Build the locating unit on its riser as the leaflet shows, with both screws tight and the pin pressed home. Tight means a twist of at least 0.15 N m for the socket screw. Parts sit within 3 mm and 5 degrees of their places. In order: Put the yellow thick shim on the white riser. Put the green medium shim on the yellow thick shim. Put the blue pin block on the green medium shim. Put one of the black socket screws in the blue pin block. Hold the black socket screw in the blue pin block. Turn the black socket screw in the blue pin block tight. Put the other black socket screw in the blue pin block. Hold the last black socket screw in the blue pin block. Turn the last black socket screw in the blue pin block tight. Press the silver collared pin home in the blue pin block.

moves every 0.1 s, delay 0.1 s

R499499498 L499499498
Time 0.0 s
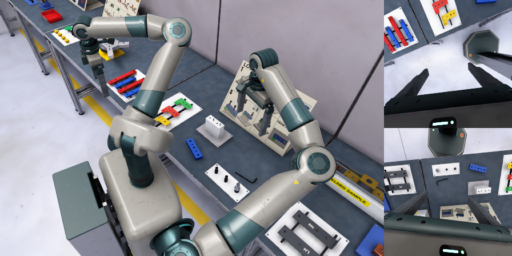C547 R558691433500600500454500589128e585660362 L406692488500600500547500412128e489630486

B499503503
B497512511
B495524522
B492536533
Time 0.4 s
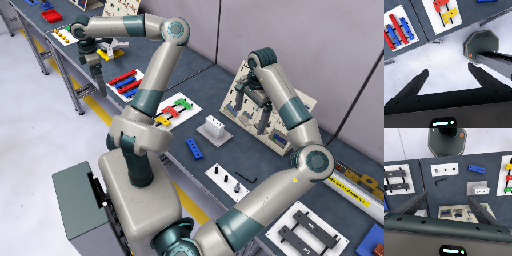C547 R553691439499600500451499587128e581660369 L399691489499600500549501413128e482630490

R495499504 B489547542
B486555549
B485560554
L499499499 B484562557
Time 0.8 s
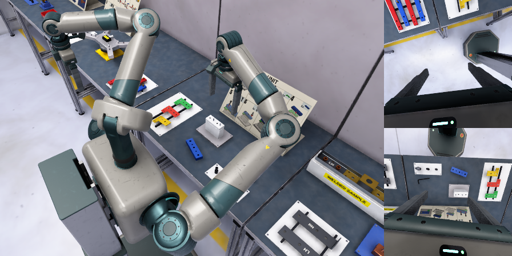C547 R525691469500600500440500580128e563659402 L365692498499600500561500420128e448630509

B484562558
B484560556
B486556552
B488549545
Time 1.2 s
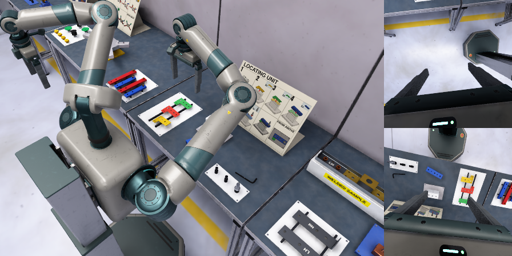C547 R488691497500600500428501569128e536659437 L326692500500600499572500431128e406629524

B491539536
B494527525
B497515514
hold
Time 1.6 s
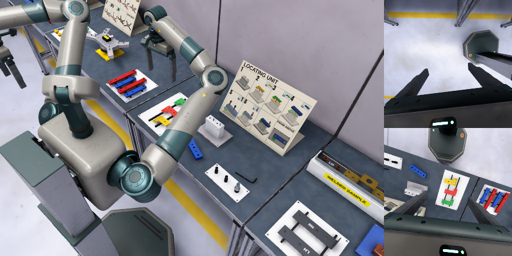C547 R467691508501600500423501563128e522660452 L306692499500600500578500437128e385629529

hold
hold
hold
hold
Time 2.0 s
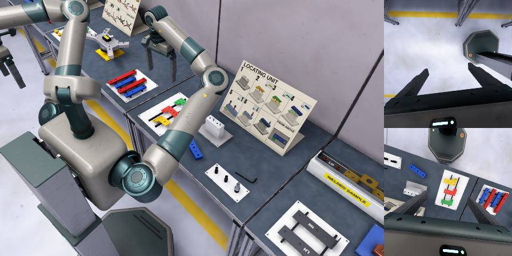C547 R469691508500600500423500563128e521660453 L307691499499600500578500437128e384630529

hold
hold
hold
R500515497499509499460e503498497
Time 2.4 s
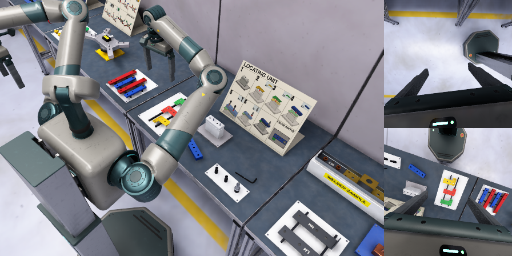C547 R468691508500600500422500563128e521660453 L306692499500600500578500437128e384630529

R498532497498520498460e505491492
R498551497497536496460e504481488
R499560498497549495462e501486493
R499563498497558493500e496497501
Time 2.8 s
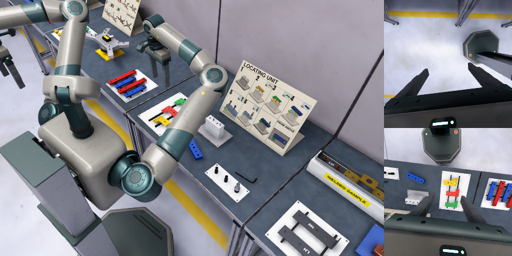C547 R467705508504600496449505586054e522655450 L306692499500600499578500437128e384630529

R498562498498562492500
R499561498499563491500
R499560497500563489500
R499562496501561488500
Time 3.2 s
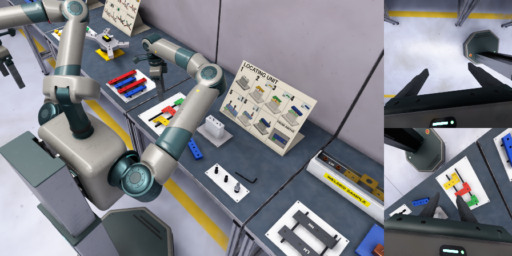C547 R467727508509599489521509597054e519658453 L306692499500600499578500437128e384630529

R497563495501556488500
R497557495501545490500
R498546496501533493500e490516512
R499528497502519496500
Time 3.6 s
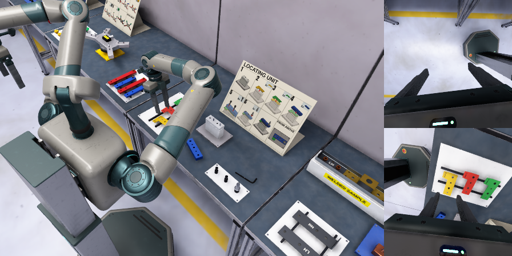C547 R466747506513598482572503570054e515664458 L306692499500600500578500437128e384630529

L500499498
hold
hold
R500499499500500500500
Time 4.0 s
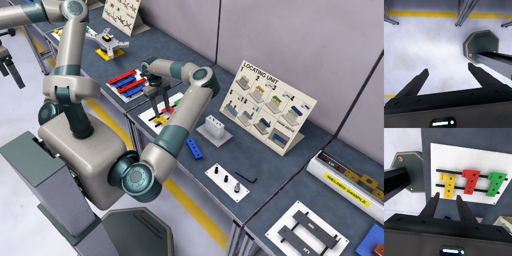C547 R466751506514598483577501564054e515665459 L306692499500600500578500437128e384630529

hold
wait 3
R500498498
R500498497
hold
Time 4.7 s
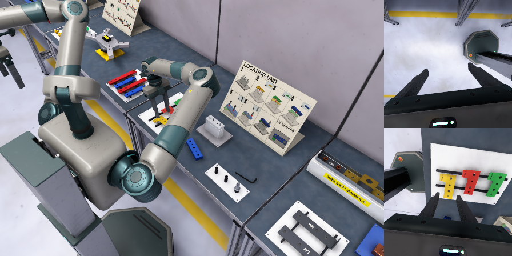C547 R466750506514597482577501564054e515665459 L306692499500600500578500437128e384630529

hold
hold
R503510497
R506521496501500500500
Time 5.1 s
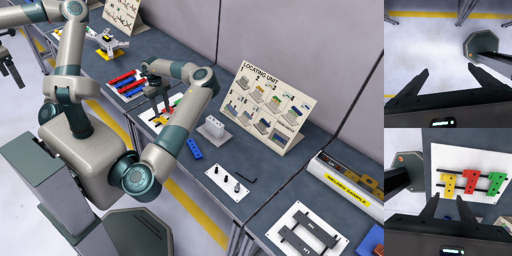C547 R466751506514597483577501564054e515665459 L306692499500600500578500437128e384630529

R508531494
R507531494
R505527494
R504520494501501500500
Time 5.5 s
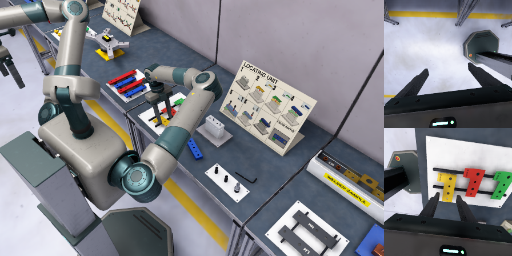C547 R468761504514598483577500564054e518671459 L306692499500600500578500437128e384630529

R502511496
hold
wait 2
R501499499500500500460
R501499498500500500460
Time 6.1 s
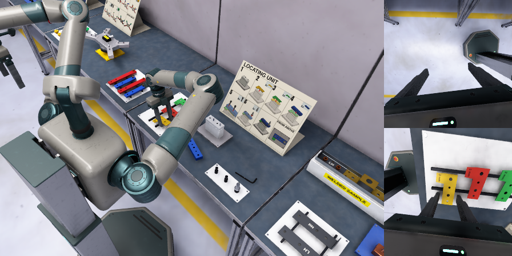C547 R469764504514598484578500563054e518672459 L306692499500600500578500437128e384630529

R501499498500500500460
R500499498500500500490
R500495499500500500490
R501488499500500500490
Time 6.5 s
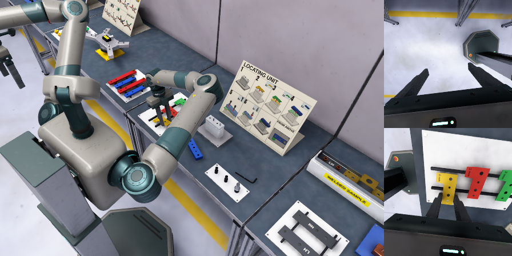C547 R469764503514598483578500563036e519672459 L306692499500600500578500437128e384630529

R501479500
R501471500
R500472500
R500481499
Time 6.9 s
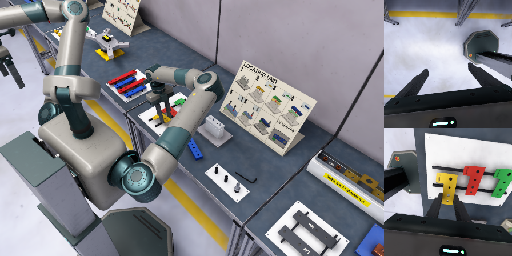C547 R469756504514598484578500563036e519668457 L306692499500600500578500437128e384630529

hold
hold
hold
R513492494501499501500
R528484490502499502500
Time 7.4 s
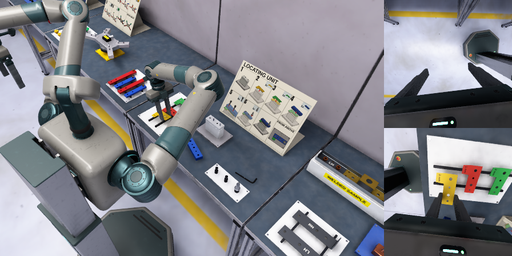C547 R469754504514598483578500563036e519667457 L306692499500600499578500437128e384630529

R545475485503500503500
R554472481503500503500
R559471479504500504500e545486452
R561472479505499504500e545488448
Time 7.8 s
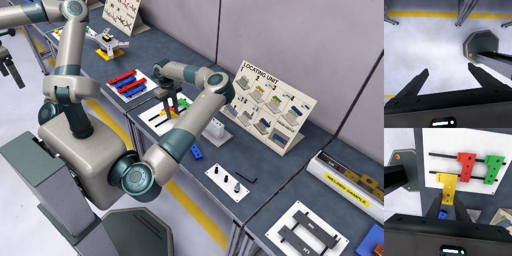C547 R484747499511599487577500564036e534662443 L306692499500600500578500437128e384630529

R562474479505500504500e544492445
R563477479505500504500e541498445
R564482478505500504500e538503444
R565487478505499504500e535507444
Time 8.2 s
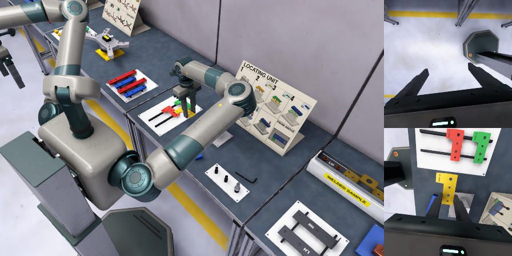C547 R506739493505600493577500564036e549660423 L306692499500600499578500437128e384630529

R563496479505499504500e531512449
R559505481504499503500
R549512484503500502500
R538514488502500501500
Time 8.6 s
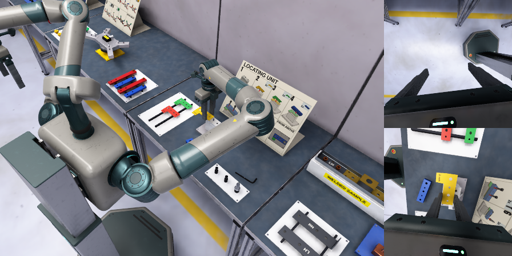C547 R527738486500600499576500565036e559665407 L306692499500600500578500437128e384630529

R522510492
R510505496
hold
hold
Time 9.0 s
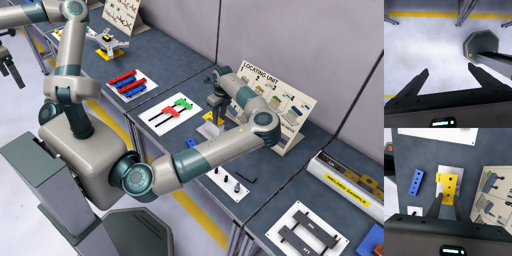C547 R535741484500600500576500565036e561667403 L306692499500600500578500437128e384630529

hold
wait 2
R500498498
R501499498
R501501497
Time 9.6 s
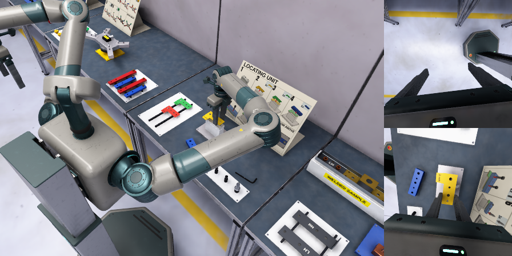C547 R535741484500600500576500565036e561667403 L306692499500600500578500437128e384630529

R501504498
R500506498
R500507499
hold
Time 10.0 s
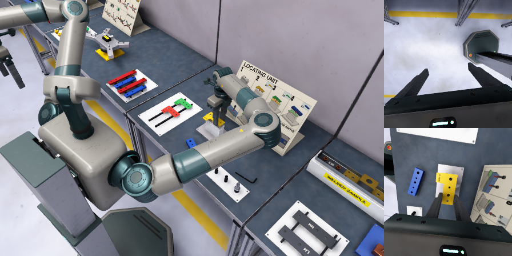C547 R535743483500600500576500565036e561668403 L306692499500600500578500437128e384630529

hold
hold
hold
hold
R500501498
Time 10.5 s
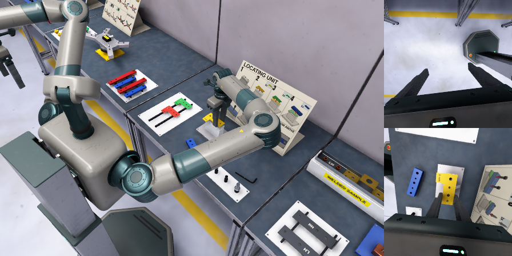C547 R535744484500600500576500565036e561669403 L306692499500600500578500437128e384630529

R500503498
R500505498
R500504498
hold
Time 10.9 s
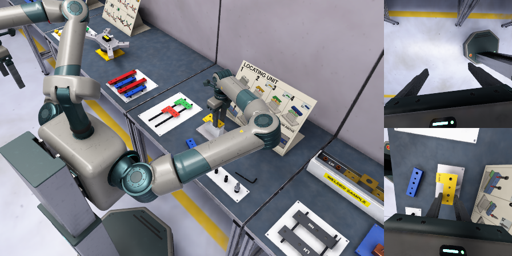C547 R535745483500600500576500565036e562670403 L306692499500600500578500437128e384630529

hold
hold
R500500498500500500516
hold
hold
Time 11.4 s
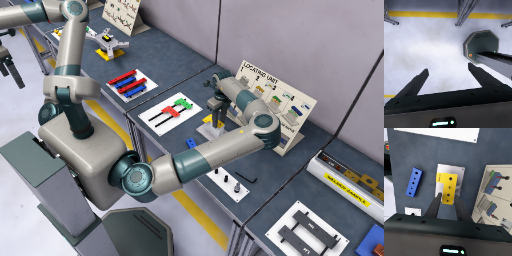C547 R535746483500600500576500565052e562670403 L306692499500600500578500437128e384630529

hold
R498491501
R496476504
R488468515
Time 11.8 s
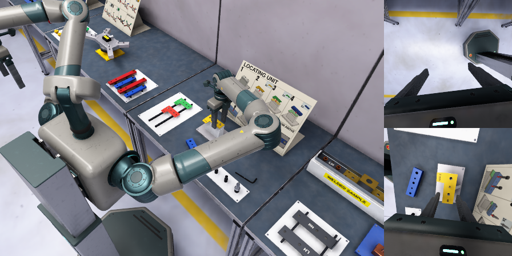C547 R535743484500600500576500565052e561669403 L306692499500600500578500437128e384630529

R475473531e481483536
R463488547e474489553
R457501557500499500500
R456511560500499500505
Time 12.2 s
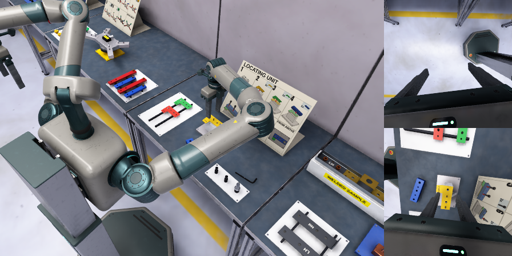C547 R524737497500600500576500565052e554664418 L306692499500600500578500437128e384630529

R456516560
R457519559501499500497
R457519559
R458520559
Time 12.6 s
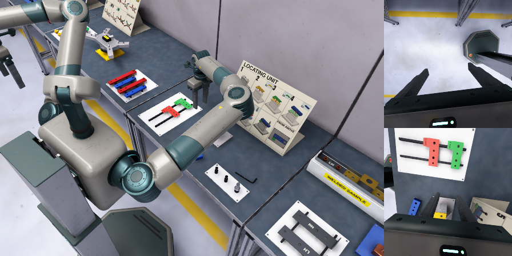C547 R509743518499600499575501566054e540669439 L306692499500600500578500437128e384630529

R459520559
R462519554
R467516546
R476511533
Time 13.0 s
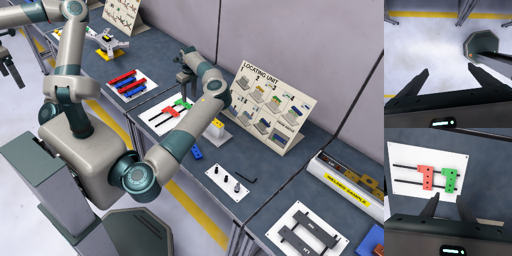C547 R496750538499600499575501566054e522676457 L306692499500600500578500437128e384630529

R487506517
R496502506
hold
hold
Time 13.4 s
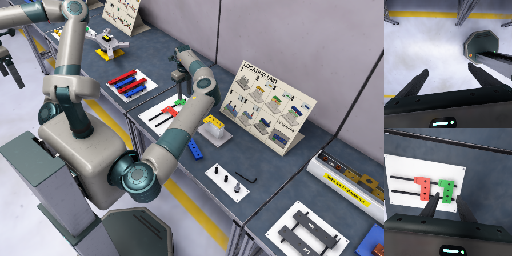C547 R492752542500600500575501566054e517678461 L306692499500600500578500437128e384629529

hold
R500510499
R500522498
R501530498
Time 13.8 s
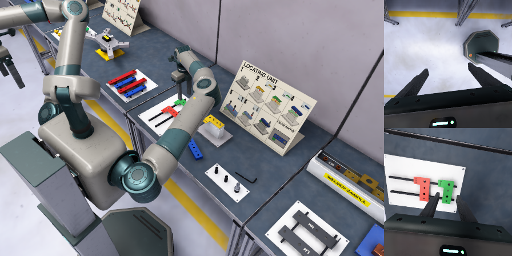C547 R492755542500600500575500566054e517680461 L306692499500600500578500437128e384630529

R501530498e498516504
R500524499
R499519498
R499510498
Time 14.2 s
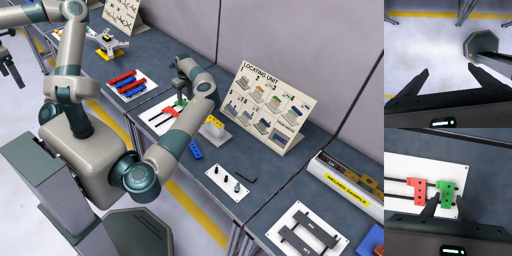C547 R492764542500600500575500566054e517684461 L306692499500600500578500437128e384630529

R500505498
hold
hold
hold
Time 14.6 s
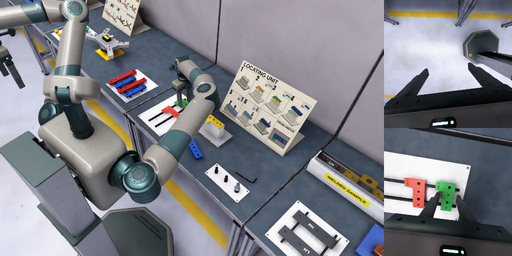C547 R492766542500600500575500566054e518685461 L306692499500600500578500437128e384630529

R500498499500500500460
R500498499500500500460
R500498499500500500465
hold
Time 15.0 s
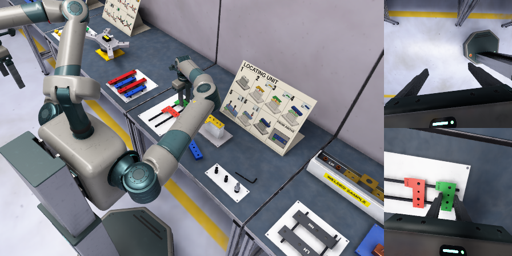C547 R492766542500600500575500566035e517685462 L306692499500600500578500437128e384630529

R500497498
R500491498
R499483498
R499473498
R499468497
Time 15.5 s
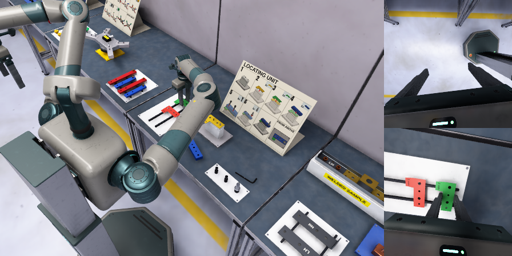C547 R492762542500600500575500566035e517682461 L306692499500600499578500437128e384630529

R499475497
hold
R500496498
hold
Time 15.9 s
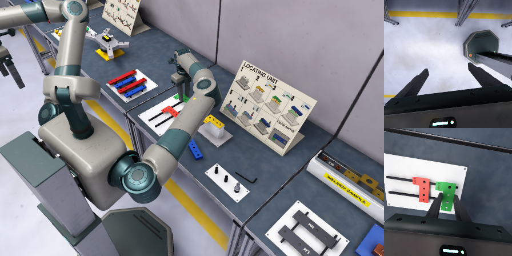C547 R492755542500600500575500566035e517679461 L306692499500600500578500437128e384630529

hold
R508490488
R516482476
R527474462
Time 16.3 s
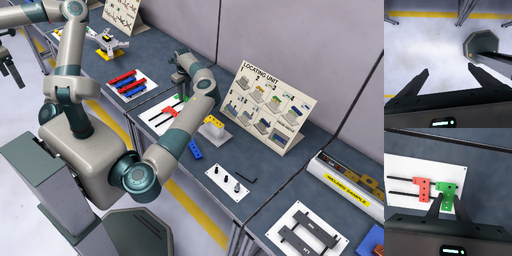C547 R493754541500600500575500566035e521677458 L306692499500600499578500437128e384630529

R533472453
R536471448
R537470447
R536471446
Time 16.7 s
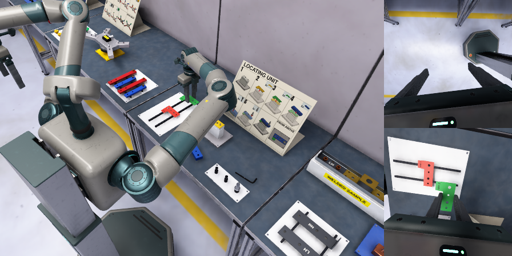C547 R504745525500600501575499566035e536669443 L306692499500600500578500437128e384630529

R536474446e536482451
R538480444
R540487442
R539498444
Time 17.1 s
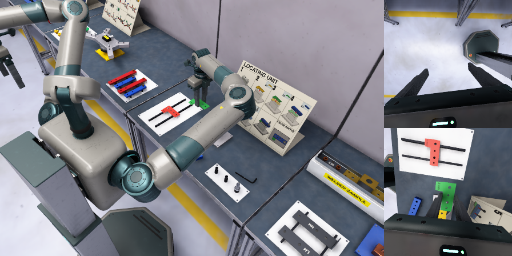C547 R517737508500600501575500566035e549664425 L306692499500600499578500437128e384630529

R537507448
R529513458
R522513468
R512509481
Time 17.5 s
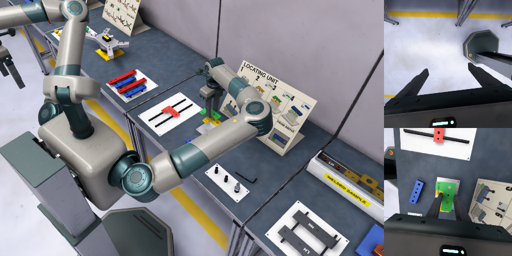C547 R529739491499600500575500566035e558667410 L306692499500600500578500437128e384630529

hold
hold
hold
hold
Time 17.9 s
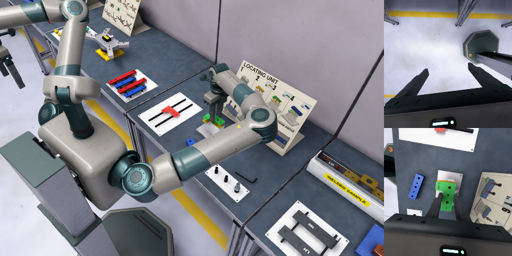C547 R531741488500600500575500566035e559667408 L306692499500600500578500437128e384630529

hold
R499501499
R499503499
R499506499
R499507499e499501502
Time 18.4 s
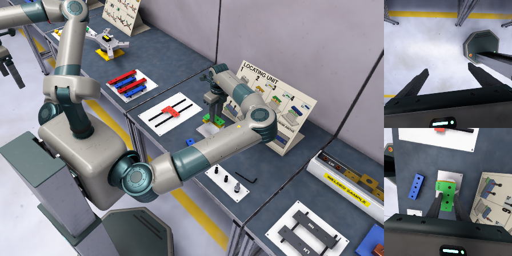C547 R531742488500600500575500566035e559668408 L306692499500600500578500437128e384630529

R500507499
R500504499
hold
hold
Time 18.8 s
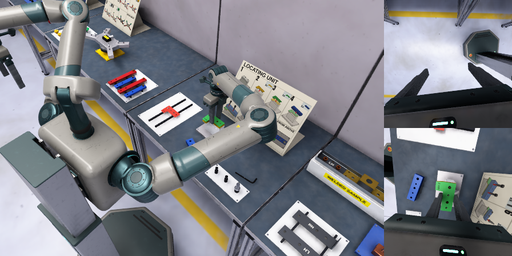C547 R531744488500600500575500566035e559668408 L306692499500600500578500437128e384630529

hold
R500501498
hold
R500502498
hold
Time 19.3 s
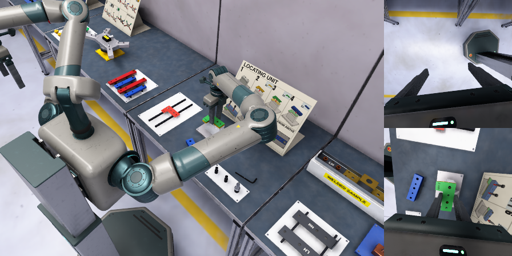C547 R531745488500600500575500566035e559668408 L306692499500600500578500437128e384630529

hold
hold
R500500499500500500517
hold
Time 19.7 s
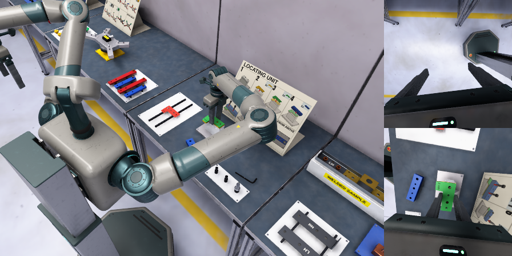C547 R531745488500600500575500566041e559668408 L306692499500600500578500437128e384630529

hold
hold
R499496499
R499483498
R497469495500501500500
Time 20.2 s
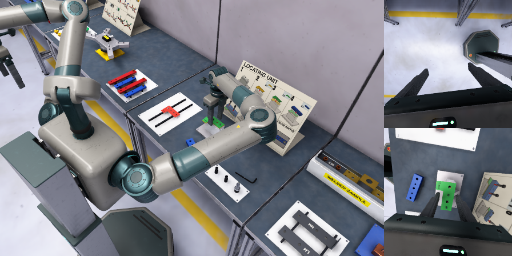C547 R531745488499600500575500566052e559668408 L306692499500600500578500437128e384630529

R486468483500504500500
R472480469500507500500
R461503459500512500500
R457522455500515500500e505499485
